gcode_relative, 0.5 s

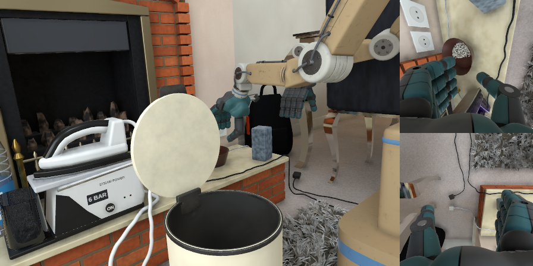R 659 -243 206, -1 0 -100, 0 100 0, 156, tips 0 -96 181, 43 93 184, 14 93 184, -14 93 184, -43 93 184. L 737 172 175, 51 -2 -86, -86 4 -51, 49, tips 0 39 180, 43 -36 183, 14 -36 183, -14 -36 183, -43 -36 183. Camera -122 925 443, 79 -57 -23, -60 -80 -7

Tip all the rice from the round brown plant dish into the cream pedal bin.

T1 G91 G1 X0.4 Y-0.3 Z-39.8
T2 G91 G1 X1.2 Y-0.5 Z-39.7 A0.0 B0.0 C0.0 S49.8
